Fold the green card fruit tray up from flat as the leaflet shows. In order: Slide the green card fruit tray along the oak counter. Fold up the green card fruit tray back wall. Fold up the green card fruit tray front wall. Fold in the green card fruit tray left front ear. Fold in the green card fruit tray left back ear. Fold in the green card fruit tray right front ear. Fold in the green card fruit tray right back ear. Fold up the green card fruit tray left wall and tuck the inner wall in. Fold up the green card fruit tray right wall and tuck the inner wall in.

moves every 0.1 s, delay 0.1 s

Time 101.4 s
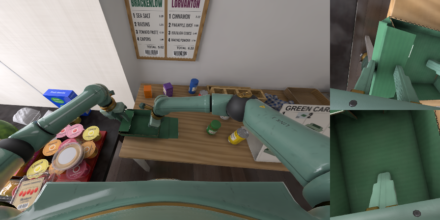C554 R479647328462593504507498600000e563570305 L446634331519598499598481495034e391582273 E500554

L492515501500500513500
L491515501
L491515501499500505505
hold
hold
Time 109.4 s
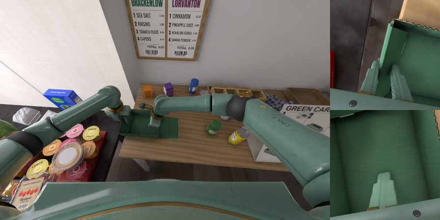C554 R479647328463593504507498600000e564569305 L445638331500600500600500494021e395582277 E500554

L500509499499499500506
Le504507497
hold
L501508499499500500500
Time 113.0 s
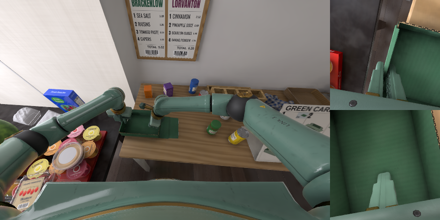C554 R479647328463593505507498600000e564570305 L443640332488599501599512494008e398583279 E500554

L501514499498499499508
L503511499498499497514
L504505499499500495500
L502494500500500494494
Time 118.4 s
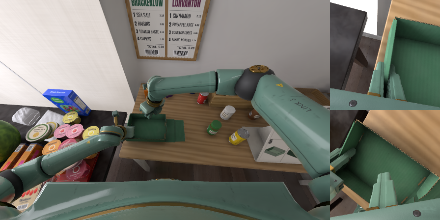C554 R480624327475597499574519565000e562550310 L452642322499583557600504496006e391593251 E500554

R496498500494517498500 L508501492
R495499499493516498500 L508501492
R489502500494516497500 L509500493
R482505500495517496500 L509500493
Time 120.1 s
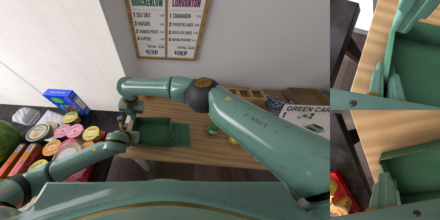C554 R459630328490599490599510493000e528553301 L458642316499582557600503496006e395597249 E500554

R500499499
hold
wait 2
R500503499
R500506499
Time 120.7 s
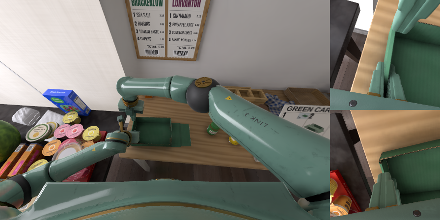C554 R459630328490599490599510493000e528554301 L458642316499582557600503496006e395597249 E500554

R500507498
R499506498
R499506499
R500505499
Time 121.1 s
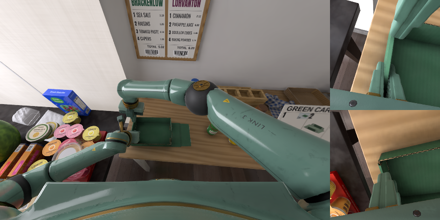C554 R459633328490599490599510493000e527555300 L458642316499582557600503496006e395597249 E500554

R501504499
R501503500
R501504500
R501506500
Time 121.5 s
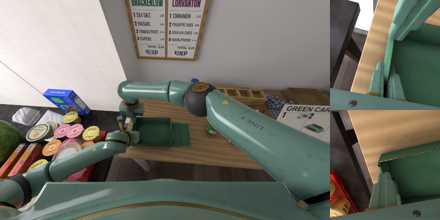C554 R458634328489599490599510493000e527556300 L458642317499583556600503496006e395597249 E500554

hold
R501507500
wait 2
L500500501500500501503
hold
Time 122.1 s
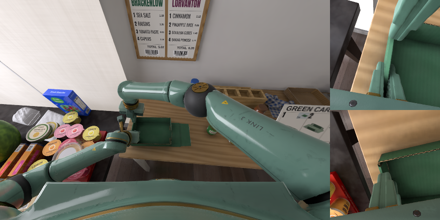C554 R458634328489599491599510493000e527556300 L458642317499583556600504496008e395597250 E500554

hold
R501507500499500500500 L500500500501500501497
hold
R501507499 L500500500
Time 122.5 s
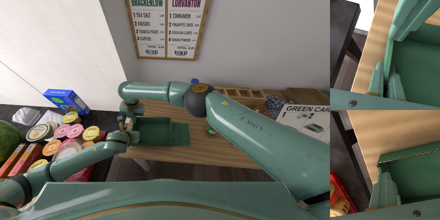C554 R459634328489599490599511494000e527557300 L458642317498582557600504497006e396598249 E500554

R501508499
hold
R501509499
L500500500500501500505
hold
R501509499 L499499501500500501497
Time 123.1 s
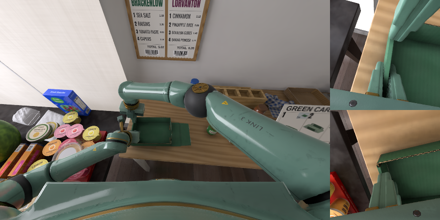C554 R459635328489599490599511494000e527557300 L458642317499582557600504496011e395597249 E500554

hold
L500500501
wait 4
R501506499
R501504499e499498500
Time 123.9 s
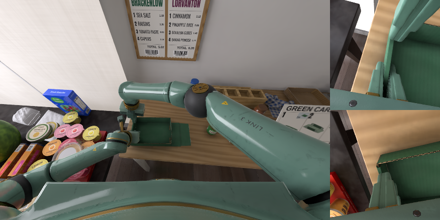C554 R459635328489599490599511494000e527557300 L458642317498582557600505497007e396598249 E500554

R501501498
R501498498
R502490498
R504484499
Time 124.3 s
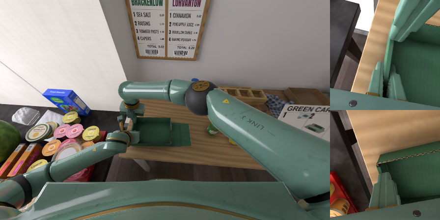C554 R459633327489599490599510493000e528554301 L458642316498582557600504497007e396597249 E500554

R503487500
hold
hold
hold
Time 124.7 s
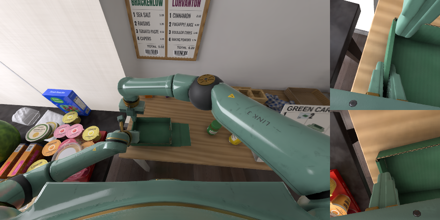C554 R460629327489599490599510493000e530552302 L458642317498582557600505497007e396597249 E500554

L501500499500500500513
hold
hold
hold
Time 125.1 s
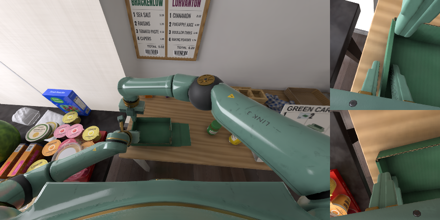C554 R460629327489599490599510493000e530552302 L458642316498582557600505497020e396598249 E500554

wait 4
L500499499
hold
hold
hold
R506484500501498501500 L499500499500499498494
R514470500503496502514 L499500499500497496500
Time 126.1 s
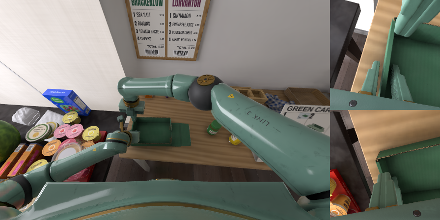C554 R460629327489599490599510494000e532550304 L458642316498582557600504497017e395597249 E500554

R528470499503497504508 L501499499500498497495
R540478496501499506500
R546481495501500506504 L501500500500500500497
R546482494501501506514 L500500500
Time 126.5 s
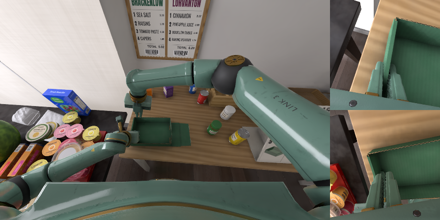C554 R473617326482598494598517497009e554541311 L458642316500582557600501499006e395597248 E500554

R544482493501501506500e557484501
R543484492501500506506
R543490491501500507500 L500500499500500500497
R543498490501500508506 L500500499500500500504
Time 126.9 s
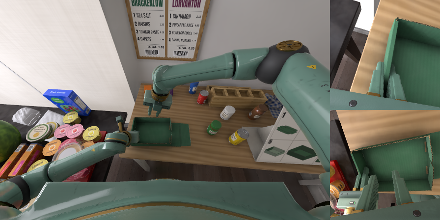C554 R491611324473596497596527497026e579537310 L458643316500582557600500499006e395597248 E500554

R542501491501500508500 L501501500500500499500
R542502491500500509507 L501502500500500498500
R541502491500500509500 L500502500500500496500
R540502491501500509506 L500502499500500494500
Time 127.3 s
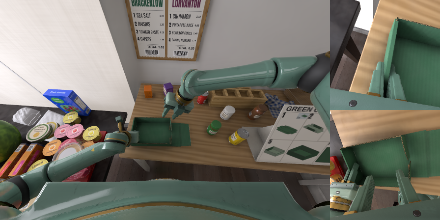C554 R509611320460592498592540498039e603541300 L458643316502582557600498499006e394596248 E500554

R539502492501500508500 L500502499500500492500
R538503492501501508500 L499502499500500491500
R528509494500501508500 L499502499500500490500e486489499
R517515495500500507500 L499502499499500491500
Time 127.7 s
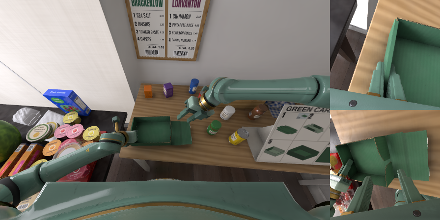C554 R526612317449586501586551498045e620545286 L458642316512582557599486499006e389592247 E500554

R511518498500500506500 L498502500500500492500
R511517499500500506500 L498502499500500493500
R511517498500500506500 L499502500500500495500
R510516498500500506500 L499502500500500497500
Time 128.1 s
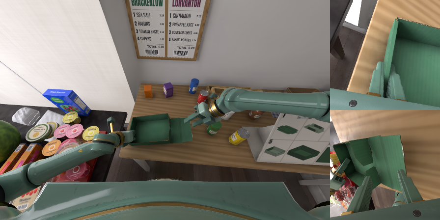C554 R531619315441581500581559498045e624551279 L457642316522580557597475499006e385589245 E500554

R506510499500500504500
hold
R500500500
hold
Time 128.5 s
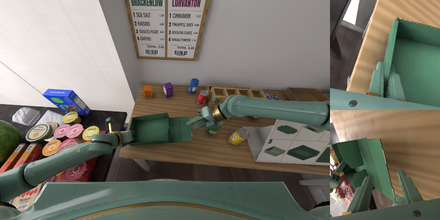C554 R533622315437578500578563498045e625553277 L457642316523579556596473499006e385588245 E500554

R499501500
R495504500
R490509500
R488511500 L500502500500500502500
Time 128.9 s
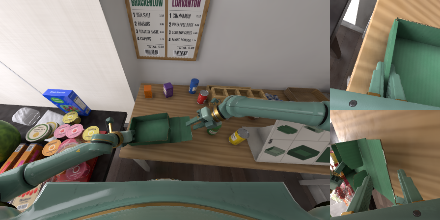C554 R531625315437578500578563498045e624554279 L457642316523579556596473499006e384588245 E500554

R488511500500500500497 L500502500500500503500
R490509500500500500507 L500502500500500505500
R492507500500500500496e494502507 L501502500500500507500
R493506500 L501502500500500508500
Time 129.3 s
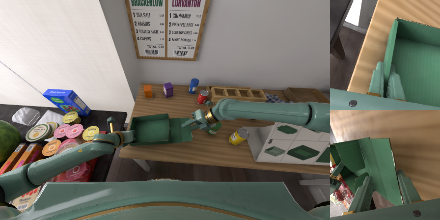C554 R527629315437578500578563498041e620556282 L457642316517581557598480499006e387590246 E500554

R494506500500500500493 L501502500500500508500
R494506499 L501502500500500508500
R493505499500500500494 L501502499500500508500
R493505500 L501502499500500508500
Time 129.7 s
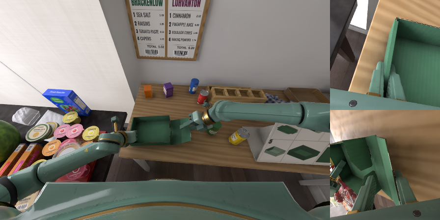C554 R524631315437578500578563498028e618558284 L458642316507582557600492499006e391594248 E500554

R494505500500500500494 L502502500500500507500
R495504500 L502502500500500506500
R496503500500500500494 L501502500500500505500
L501503500500500503500
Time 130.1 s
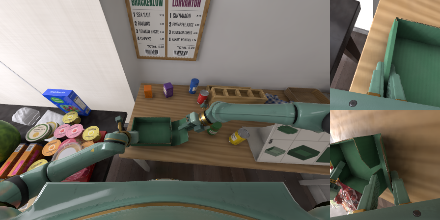C554 R522633315437578500578563498017e617559285 L458642316499582557600501499006e395597248 E500554

R499500500501500500494 L501503500500500502500
hold
hold
R500500500500500500489
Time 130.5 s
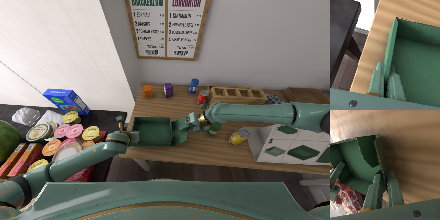C554 R522633315437578500578563498011e617559285 L458642316499582557600502499006e396598249 E500554

hold
R499500500499500499500
R500501500499500493500
R500502499499500487500
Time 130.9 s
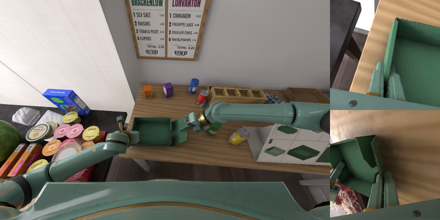C554 R522633315441580500580559498001e615558287 L458642316498582557600503499006e396598249 E500554

R500502500499500484500
R500503500499500482500
R500503500499500482500
R500504500499500482500
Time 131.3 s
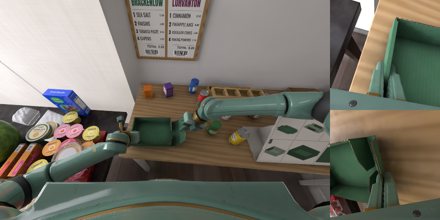C554 R522634315462593500593538497001e608553295 L458642316499582557600503499006e396598249 E500554

R500504499499500483500
R499504499500500483500
R499504499500500483500
R498505500499500483500
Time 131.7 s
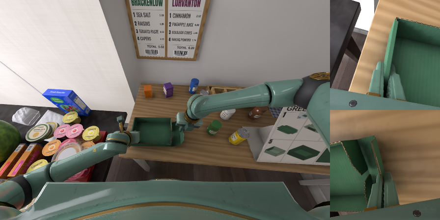C554 R523636315487599500599513497001e595549303 L459642316499582557600502499006e396598249 E500554

R498505500499500483500
R498505500500500483500
R498506500500500483500
R498506500500500484500
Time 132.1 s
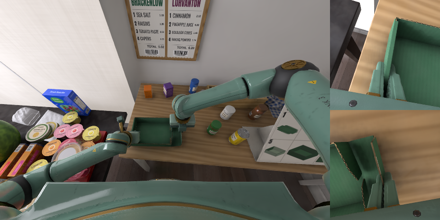C554 R523638315514599499599486497001e578546309 L459642316499582557600502499006e396598249 E500554

R497506500500500484500
R497506500500500484500
R497506500500500484500
R497506500501499484500
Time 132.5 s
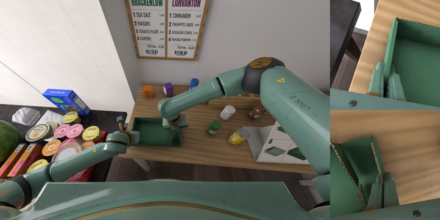C554 R522640315539592498592461498001e561546311 L459642316499582557600502499006e396598249 E500554

R497506500501499484500
R496505500501500485500e468516493
R497503499501500491500
hold
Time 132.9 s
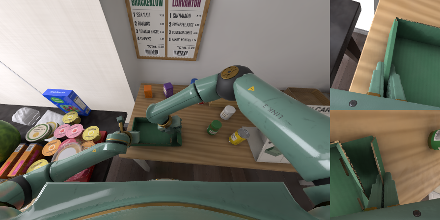C554 R522642315558581497581442498001e547551309 L459642316499582557600502499006e396598249 E500554

hold
R497496500501499503500
R496491500501499504500
R495488500501499504500
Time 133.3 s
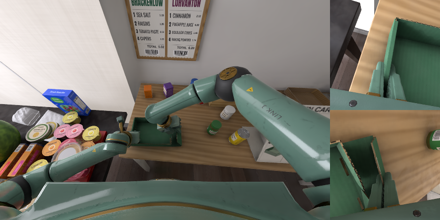C554 R522640315556583498583444498001e549549309 L458642316499582557600502499006e395598249 E500554

R494488499501500504500
R493489500501500504500
R493490500501500504500
R492491500501499504500
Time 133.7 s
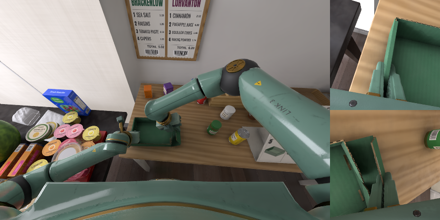C554 R520636315552585498585448498001e550545310 L458642316499582557600502499006e396598249 E500554

R492492500501499504500
R491492500501500504500
R490492500501500504500
R489494500501500503500
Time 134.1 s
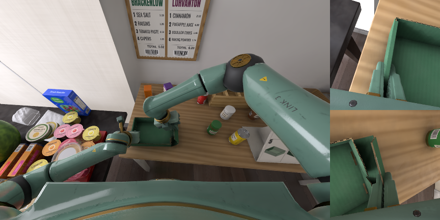C554 R516632315548588498588452498001e551542311 L459642316499582557600502499006e396598249 E500554

R490496500501500504500
R498499500501500510500
R507503501501500516500 L500503500
R511505501501500519500
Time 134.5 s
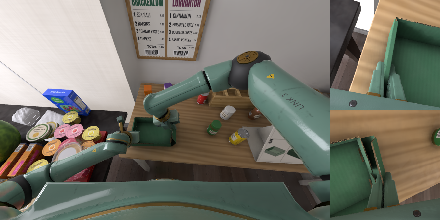C554 R515631315536593499593464498001e559542312 L459642316499582557600502499006e396598249 E500554

R511506501500500519500
R510507500500500519500
R509507500500500518500
R506505500499501511500
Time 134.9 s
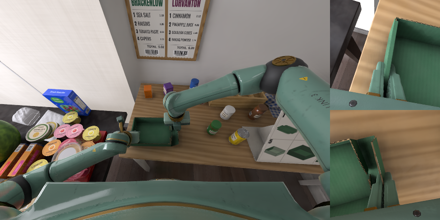C554 R519633315509600500600491498001e581546309 L458642316499582557600502499006e395598249 E500554

R502502500499501504500
hold
hold
hold
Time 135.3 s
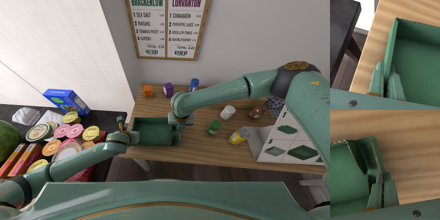C554 R520634315505600500600495498001e584547308 L458642316498582557600503499006e396598249 E500554

R499501499499500500525
hold
R500501500
hold
R501496500499501501503
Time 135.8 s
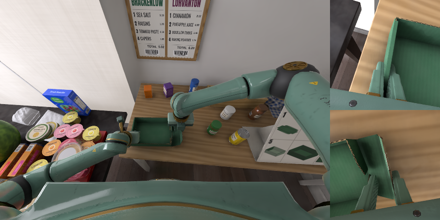C554 R520634315505600500600495498026e584547308 L459642316499582557600502499006e396598249 E500554

R502489501500500503500
R503483501500500505503
R502481500500500506500
R502481499500500506504
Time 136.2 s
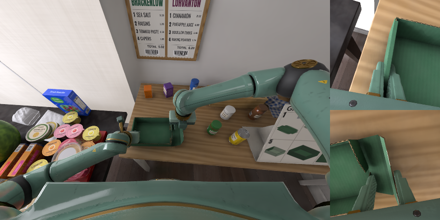C554 R521629315500600499600500498032e589544307 L458642316499582557600502499006e396598249 E500554

R502481500500500505500
R502485501500500504500
hold
R500498500
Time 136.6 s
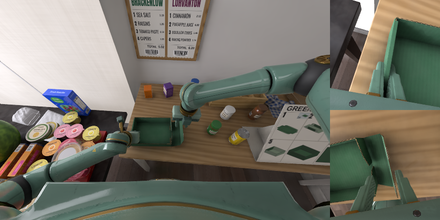C554 R521622315493600500600507498036e594541305 L458642316499582557600502499006e396598249 E500554

hold
R500500500
R506503500500500503504
R516508500500500508500
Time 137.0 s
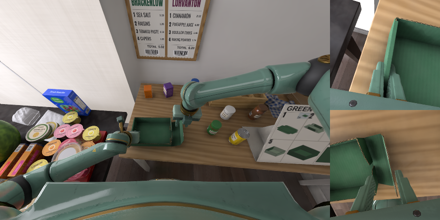C554 R522622315492600500600508498040e596542304 L459642316499582557600502499006e396598249 E500554

R525512499500500511500
R529514498500500512500
R523514499500500513500
R509514499500500515500
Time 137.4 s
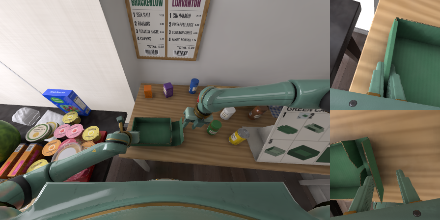C554 R532627315474597500597526498040e613549292 L458642316499582557600502499006e396598249 E500554

R499514499500500515503
R496513499500500515500
R497510500500500512496
R499505500
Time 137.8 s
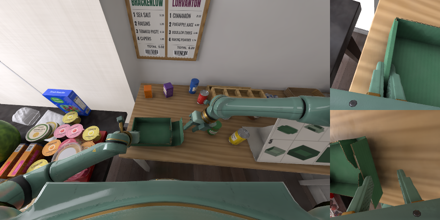C554 R532632315455589499589545498039e618556285 L458642316499582557600502499006e396598249 E500554

R499501500500501502500
R499500500
hold
hold
hold
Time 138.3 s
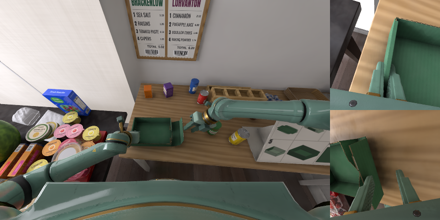C554 R531633315453588500588547497039e619556284 L458642316499582557600502499006e396598249 E500554

R493500500501500504500
R486500500501500508500
R485500500500499509500
R488500501500500509500
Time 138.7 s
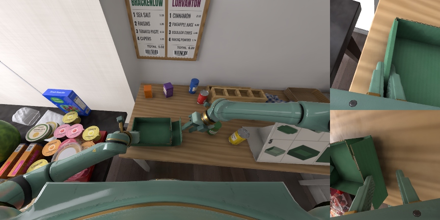C554 R527633314445584500584555498039e618559284 L458642316499582557600502499006e396598249 E500554

R489500502500500511500
R488500501500500512500
R487501501501500512500
R487502500501500511500
